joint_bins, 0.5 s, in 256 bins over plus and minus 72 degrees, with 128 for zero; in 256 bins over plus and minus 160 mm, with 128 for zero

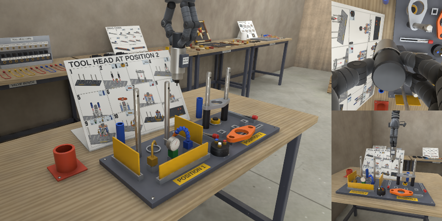R joints 121 22 -128 79 -70 33 -48, 916 -198 1126, 0 1 -100, -98 -19 0, 33, tips 0 -28 176, 15 28 178, -15 27 178. Torso joints 713. Base. Camera 180 291 1213, 80 -48 -36, -51 -86 0

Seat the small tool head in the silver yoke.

133 146 122 143 130 122 123 31 128 128 128 128 128 128 128 128 128 127 128 128 128
